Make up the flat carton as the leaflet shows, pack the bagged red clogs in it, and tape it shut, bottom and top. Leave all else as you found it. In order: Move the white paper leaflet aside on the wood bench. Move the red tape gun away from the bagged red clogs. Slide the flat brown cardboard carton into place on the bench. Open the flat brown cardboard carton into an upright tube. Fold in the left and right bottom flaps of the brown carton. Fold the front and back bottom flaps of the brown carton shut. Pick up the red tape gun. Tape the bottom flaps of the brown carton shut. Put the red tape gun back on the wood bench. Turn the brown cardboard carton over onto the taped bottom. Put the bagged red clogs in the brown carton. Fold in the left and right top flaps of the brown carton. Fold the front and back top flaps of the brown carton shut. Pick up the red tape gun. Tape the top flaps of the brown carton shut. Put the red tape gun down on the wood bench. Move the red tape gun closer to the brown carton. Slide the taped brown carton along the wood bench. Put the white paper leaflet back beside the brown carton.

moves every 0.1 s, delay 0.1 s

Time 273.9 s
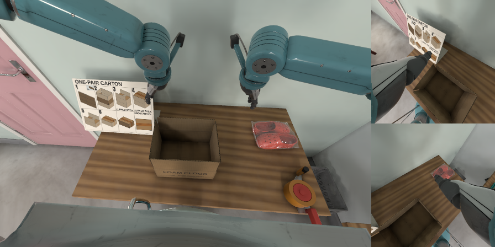C554 R534592338447584515584548525030t556604574i526643597m504653602e602543292 L491592341554584507580452463029t555396574i527357597m505347602e426506306 E504554

Lt503501501i501499499m500499500
Lt507505504i504498498m500498499
Lt510510508i506498497m501497498
Lt506510510i506498497m501498497
Lt508511508
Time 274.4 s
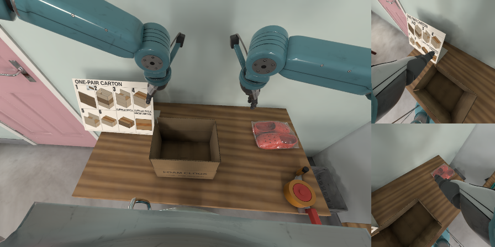C554 R534592338447584515584548525030t556604574i526643597m504653602e602543292 L491592341554584507580452463038t563402579i531355595m505345600e426506306 E504554

Lt502505504
Lt504504502m500497496
hold
Ri500500499 Lt502503501
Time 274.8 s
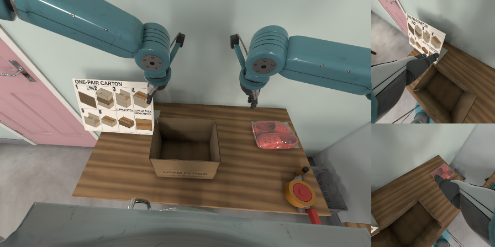C554 R534592338447584515584548525030t556604574i526643597m504653602e602543292 L491592341554584507580452463045t567410586i534354593m505345601e426506306 E504554

Rt502499501i502501499 Lt501502501
Rt507495504i504502498m501501499
Rt510490508i506503497m501503497
Rt509489509i506502497m501503496
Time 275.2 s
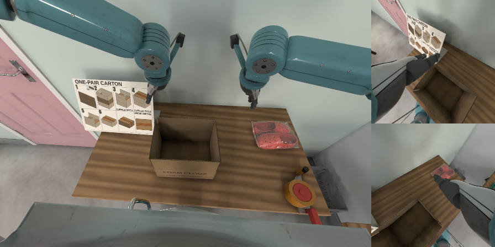C554 R534592338447584515584548525034t560601576i529645595m505654601e602543292 L491592341554584507580452463048t569412587i534354593m505344599e426506306 E504554

Rt506491507
hold
Rt501497502
Rt501498501
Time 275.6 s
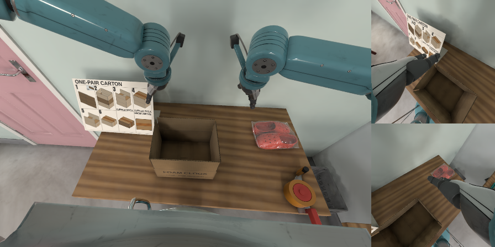C554 R534592338447584515584548525044t567591585i534646593m505654602e602543292 L491592341554584507580452463049t569412587i534354593m505344599e426506306 E504554

Rt503498500 B500499500
Rt502497502 B501493499
B503483497
B505472495
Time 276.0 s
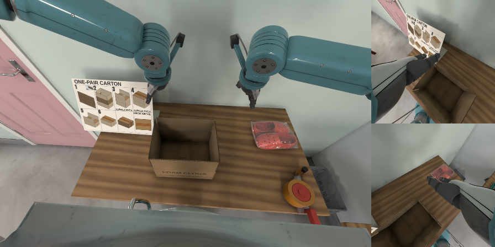C554 R535592338448584515584548525047t569588586i534646593m505654602e603543292 L491592341554584507579452463049t569412587i534354593m505344599e426506306 E504554

B507462493
B509453492
B510446491
B511441490
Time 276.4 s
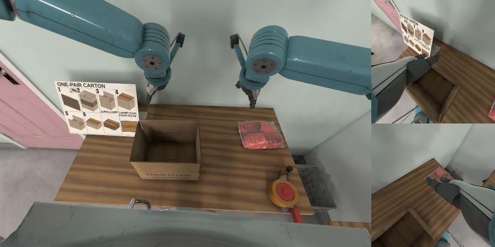C554 R535592338448584515584548525048t569587587i534646593m505654602e599543292 L491592341554584507579452463049t569412587i534354593m505344599e423506306 E504554

B511438489
B511436489
B511436489
B511438489
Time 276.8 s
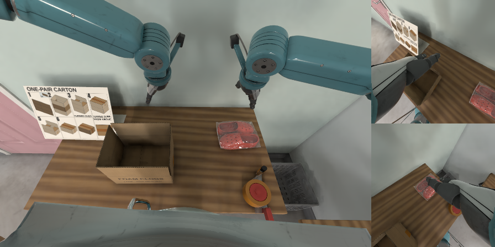C554 R534592338447584515584548525048t569587587i534646593m505654602e598543292 L491592341554584507580452463049t569412587i534354593m505344599e422506305 E504554

B510443489
B509449491
B508456493
B507465494
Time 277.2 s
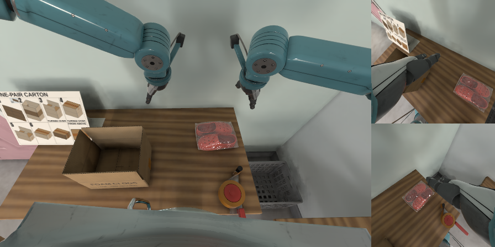C554 R534592338447584515584548525048t569587587i534646593m505654602e599543292 L491592341554584507580452463049t569412587i534354593m505344599e423506306 E504554

B505475495
B502486497
hold
hold
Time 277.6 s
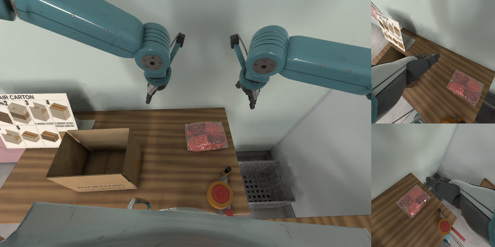C554 R534592338447584514584549525048t569587587i534646593m505654602e601543292 L491592341554584507580452463049t569412587i534354593m505344599e425506306 E504554

hold
hold
hold
hold
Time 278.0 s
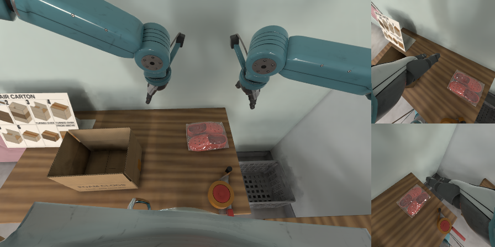C554 R534592338447584515584548525048t569587587i534646593m505654602e602543292 L491592341554584507580452463049t569412587i534354593m505344599e426506306 E504554

hold
hold
hold
hold
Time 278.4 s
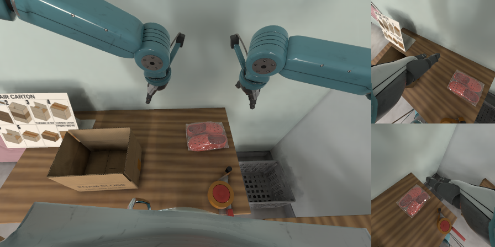C554 R534592338447584515584548525048t569587587i534646593m505654602e603543292 L491592341554584507580452463049t569412587i534354593m505344599e426506306 E504554

R500501500 L500501500e498505501
R500506500e499518500 L500506500e491520505
R499514500e498535500 L500514500e486537508
R499522501e497544500 L500522501e486548509
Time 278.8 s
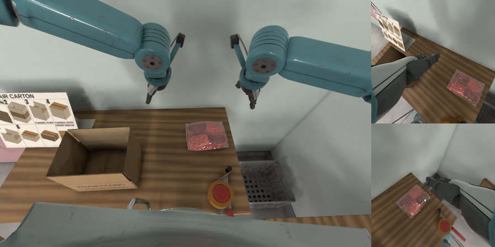C554 R534592338447584515584548525048t569587587i534646593m505654602e602544292 L491593341554584507580452463049t569412587i534354593m505344599e424508307 E504554

R500527501e496546500 L500527501e487553508
R500527500e497544499 L500527500e489551507
R500523499e497538500 L500523500e492544505
R500521500e497536501 L500521500e493540504
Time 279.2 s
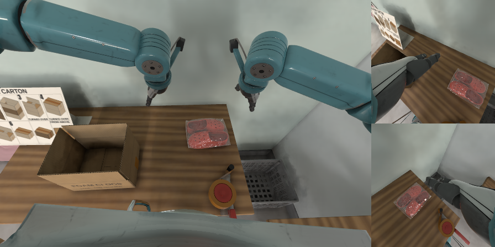C554 R534594337447584514584548525048t569587587i534646593m505654602e601554291 L491594339554584507580452463049t569412587i534354593m505344599e419520309 E504554

R500523500e496538501 L500523500e494543505
R500524500e495540500 L500524500e494547505
R500522501e494539500 L500522500e495547504
R499517500e493537501 L500518499e496545503
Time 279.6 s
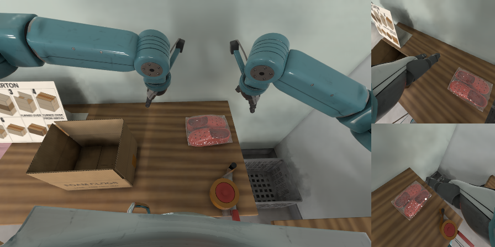C554 R534594335447584514584548525048t569587587i534646593m505654602e599560289 L491594338554584507580452463049t569412587i534354593m505344599e416528309 E504554

R500511499e492533502 L500511499e497542503
Re492523501 Le499530501
hold
hold
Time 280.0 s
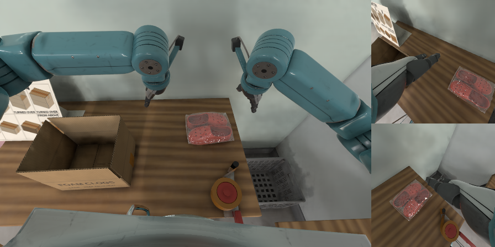C554 R534592333447584514584548525048t569587587i534646593m505654602e596568288 L490592336554584507580452463049t569412587i534354593m505344599e415539309 E504554

hold
hold
R507514512499498500500i500496504m501500500e510492498 L509514509499498500500i500504504m500503503
R514526523499496500500i499491510m500494506e517485496 L518527518499496500500i499509510m500509509
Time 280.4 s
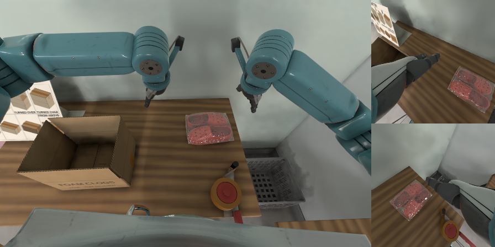C554 R534593334447584514584548526048t569587587i534646593m505654602e596568288 L491592337554584507580452463048t569412587i534354593m505344599e415540309 E504554

R520532528499496500500i499489511m500491509e515491494 L522534522499495500500i499511511m500511511
R520533527499496500500i498487512m500492507e508501494 L521533521499495500500i498513512
R518533527499496500500i498483513m500494504 L520533520499495500500i498517513m500506504
R518531529499496500500i497478514m500495503 L520531520499496500500i497522514m500505503
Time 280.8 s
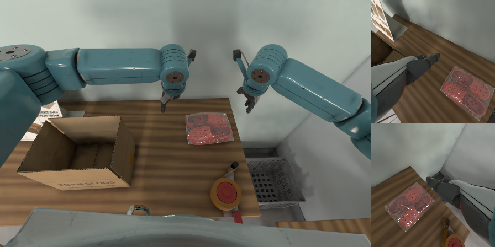C554 R542606345447584509582549530035t569587587i533633607m505642615e601565286 L500606345553584509582451470035t569412587i532367607m505358614e425546312 E504554

R519531529499496500500i498489507m500494503 L520531521500496500500i499511507m500506503
R518530526500496500500i498489505m500493503 L519529519500495500500i498511505m500507503
R511519515500497500500i499492503m500493503 L511518512i499508503m500508503
R504507505m500488504 L504506504m500512504
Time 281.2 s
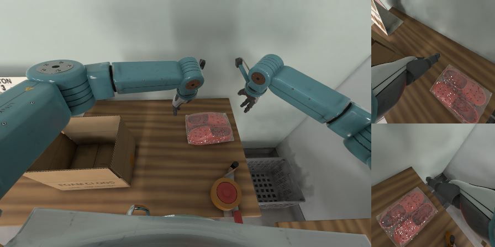C554 R549618356446584504580550534021t569587587i530615618m505632622e599568286 L508619353552585511584451476021t569412587i530385617m505368622e439553312 E504554

Ri500499501m500503497 Li500502501m500497497
R500500500t499501499i500497501m500498500 L500500500t499499500i500503501m500503501
R500504501t497503499i499495502m500494503 L500504501t497498499i499505502m500507503
R497523502499500500500t495504498i499493502m500489505 L502523503498500500500i499506502m500511505
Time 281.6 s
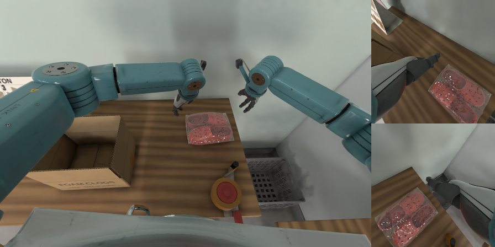C554 R550619357446584504580549534016t568588587i529610620m505628622e598568287 L508619354552584511584451476015t569412587i529391620m505373623e441554312 E504554

R494542503497500500500t495504498i499494501 L504542504497500500500i499506502
R494550504497500500500t502498501i500503499m500495501 L505550504497500500500t502502501i500497499m500503501
R495546504498500500500 L505547504498500500500t503502501e521521491
R497539503 L503541503e520517491
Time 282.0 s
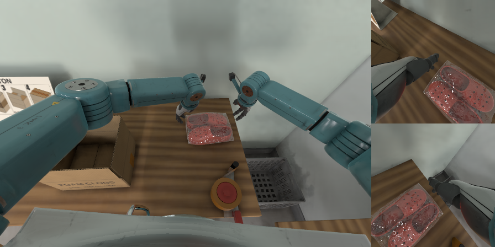C554 R548636358446584500580551533006t565590586i529606621m505617627e593573287 L510636355552585507584450478008t567411586i529394621m505383627e446562309 E504554

R498534502499501499500 L502534502499500500500
R499530501 L502530501
R498527500 L503527500e516519487
R494519500501500500500 L506519501501499500500
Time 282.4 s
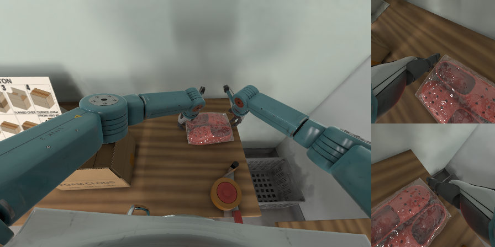C554 R547650358447585499580551531010t568588587i529609620m505616626e585578287 L511651356552585506584450478010t569412587i529391620m505383627e455569305 E504554

R489511500 L511511501
R485506499 L516508501
R483506499m500499501 L518508501i501500500
R487506500 L515507501m502506503
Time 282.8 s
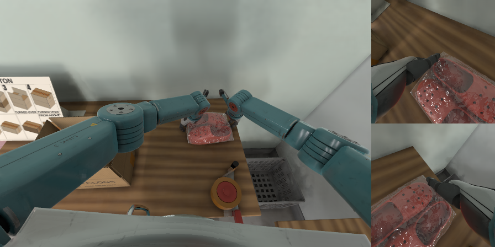C554 R543654359448586501581549532013t568588587i529611619m506620625e581580289 L514654358549587507586453479015t569412587i529389619m504377624e464572302 E504554

Ri501497501 Li501503501m503510504
R494506499i501496501m501494503 Lm503513505
Rm501493503 Li500506502m503514506
Ri501495501m501492504 Lm502515505
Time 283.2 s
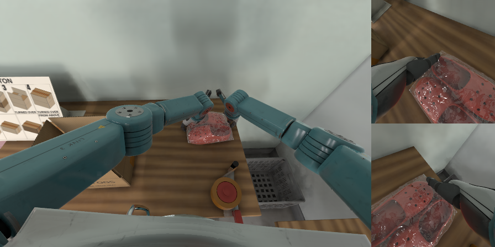C554 R542654359450586502582547531014t568588587i529612619m505621625e579581289 L516654358548587508586454480015t569412587i529387618m506378624e470572299 E504554

Ri501495502 Li500507502m500513505
Ri501498501m501488504 L507506500i501501500m499513504
R494508499i500500501m500488503 L506508500i501500500m498514503
R494510499i500499500 L506509499
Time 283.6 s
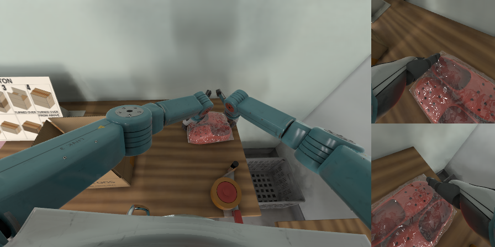C554 R542654359450587502583547531012t568588587i529612619m506618626e579580289 L516654358549587508586454479011t569412587i529387618m507385627e470572299 E504554

R494509498i500499500m500487503 Li500501501m499514503
Ri501500500m500486503 Lm498515503
Rm500486504 Li500501501m498515503
Rm499485503 Li500501500m498515503
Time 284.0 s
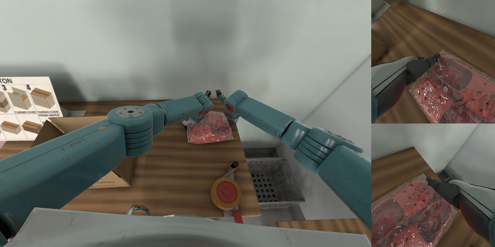C554 R542654359450587502583547532010t568588587i529615618m507612627e579581289 L515655358548587508586454479008t569412587i529385618m507393628e470572299 E504554

Ri500499500m499485503 Li501500500m498503502
Ri500499500 L506505499t499499500i500503501m499505502
Ri500499501m499496502 Lt498499499i500505502m499507501
Rt499501499i500496502m499494502 Li500507503m499509501
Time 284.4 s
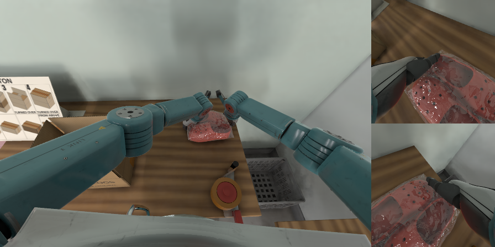C554 R542655359449586501582547532006t568588587i529615617m507603629e579581289 L516655358549587508586453479005t569412587i529385618m506400630e470572299 E504554

Rt497502499i500493503m499491502 Li500506503m499509501
Rt496503498i500492503m499490502 Lt495497499i500506502m499509501
Rt495504498i500494502 Lt493496498i500506502m499509501
Rt495503498i500494502m499492501 Lt493496498
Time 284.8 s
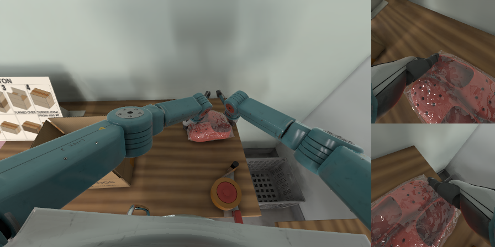C554 R542655359449586501582548532001t565590585i529611619m506600630e579581288 L516656358550586508585452479000t566410585i529389620m506406630e470573298 E504554

R494500498t496503499i500494502m499492501 L505497499t495497499i500506502m500508500
R494490498i500494502 L505488499500501497500m500507500
R495481499501499503500t498501500i500494502m499492501 L504480500501501498500i500506502
R495476500i500494502 L503476499502501498500m500507500
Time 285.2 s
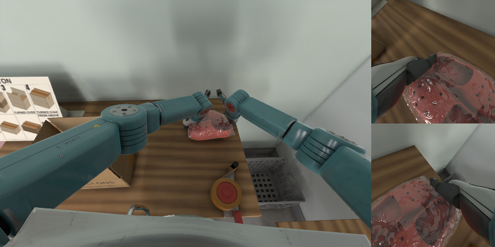C554 R541652358448585501581549532000t561593584i528609620m506597630e580581288 L516653357551585508585451479000t561407584i528392620m505411630e466572300 E504554

R496476499501499502500m500493500 L504476498m500507500
R496476499501500502500i500494502m500493500 L503476499501501499500i500505501
R496482499m500493500e509493501 L503481499501501499500m500506500
R496490500501499501500m500493500 L504489499i500505501m500506499e496492505
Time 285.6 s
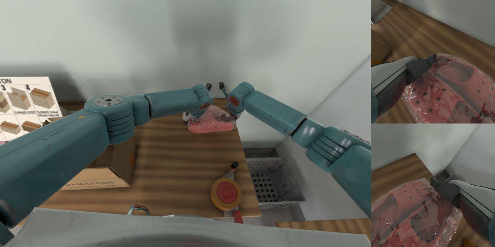C554 R541643358447585503581549532000t559594584i528607621m505593630e585579287 L516644357552585510584451477000t561407584i527393621m505415630e458569304 E504554

Ri500495501m500493500 Li501506502
Ri500495501m500493500 Lm500506499
Ri500495501m500493500 Li501506502m500506499
Ri500494501m500493500 Lm500506499
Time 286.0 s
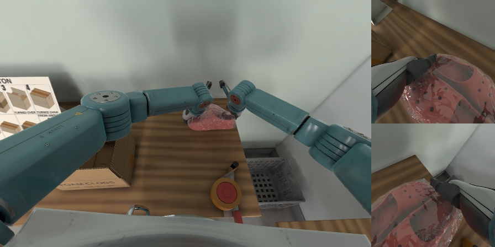C554 R541642358447585503581549533000t559594584i527606621m505590630e586577288 L516642357552585510584451477000t561407584i528394621m505419629e457567305 E504554

Rm500493500 Lm500506499
Ri501493502m500493500 Lm500506499
Ri500493502m500493500 Lm500506499
Lm500506499
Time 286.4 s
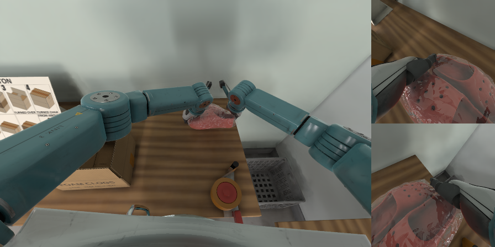C554 R541642358447585503581549533000t559594584i527604621m505586630e586577288 L516642357552585510584451477000t561407584i528395621m505424628e457567305 E504554

Rm500494499 Lm501506499
Rm500494499 Lm501506499
Ri501494501
Rm500493500 Lm500505499
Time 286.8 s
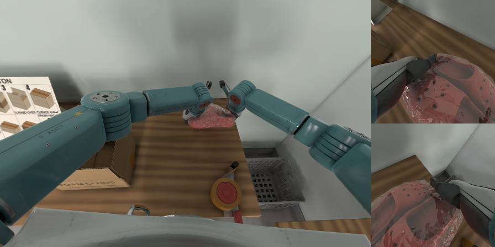C554 R541642358447585503581549533000t559594584i527602622m505583629e586577288 L516642357552585510584451477000t561407584i528395621m505428628e457567305 E504554

Li500505501m500505499
Ri500494501m500494499
Ri500494501m500495499 Lm500505499
Ri500494501m500495499 Li501506501
Ri500493501m500494499 Lm500504499
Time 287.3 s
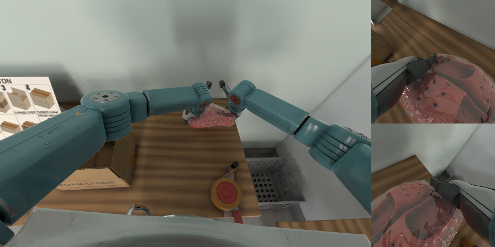C554 R541642358447585503581549533000t559594584i527601622m505579629e586577288 L516642357552585510584451477000t561407584i527396621m505431627e457567305 E504554

Lm500504499
Li500506501
Rt500500499i500493502m501494499 Li500506501m500504499
Li500507501
Ri500493501m500494499 Lm500504499
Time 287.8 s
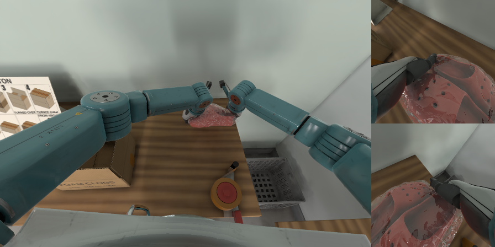C554 R541642358447585503581549533000t559594584i527599622m505576628e586577288 L516643357552585510584451477000t561407584i527398621m505433626e457567305 E504554

Li501507502m501504499
Rm500495499 Li501507502
Ri500493501m500495499 Lm501503498
Rm500495499 Lm500503498
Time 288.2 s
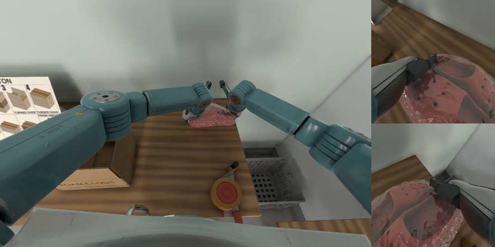C554 R541642358447585503581549533000t560594583i527597622m505573628e586577288 L516643357552585510584451477000t561407584i527400622m505434626e457567305 E504554

Ri500493501m500495499 Li500506501m500504498
Rm500495499 Lm500505499
Ri500494501 Lm500505499
Ri500494501m500496499
Rm500496499
Lm500503498
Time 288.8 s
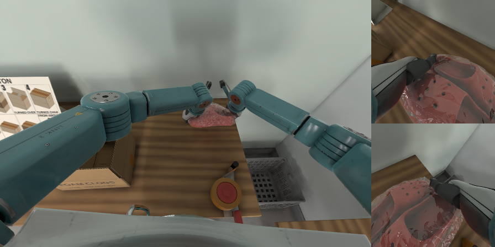C554 R541642358447585503581549533000t560593583i526593623m505569627e586577288 L516643357552585510584451477000t561407583i527401622m505438624e457567305 E504554

Ri500494500m500496499
Lm500504498
Rm500496499 Lm500504499
Ri500494501 Lm500504499
Ri500493501m501496499
hold
hold
Rm500496498
hold
hold
Rm500496499
Rm500496499
hold
Rm500496499
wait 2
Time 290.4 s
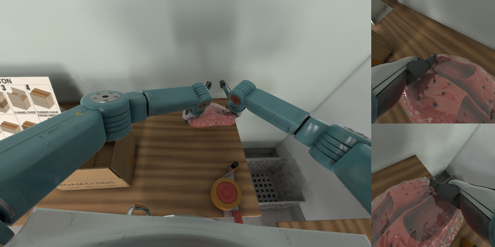C554 R541642358447585503581549533000t560593583i525589623m505563624e586577288 L516643357552585510584451477000t561407583i526401622m505440623e457567305 E504554

R495497499m500496498 L505496498501501499500
R496488498503499501500 L505487497503501500500e494499502
R496478497506499501500 L505477497506501500500e489498503
R496472496508499501500m500496499 L505472497507501500500
R494469496508499501500m500496499 L504470496508501500500
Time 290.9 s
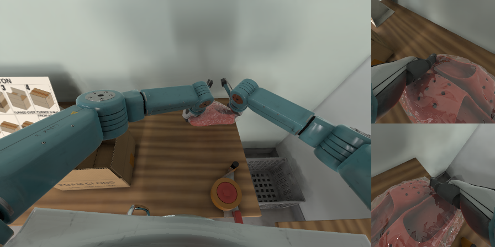C554 R542637358447584507581548535000t560593583i525589623m505562623e589576287 L516638356551585513585452475000t561407583i526401622m505440623e454567306 E504554

R493467494507500501500i501495500 L501468495507501500500
R491464491506500501500 L499465493506502499500
R488461488506500501500 L497462490506503499500
R485460486505501501500i500495500e506490503 L494460488505503500500e480482508
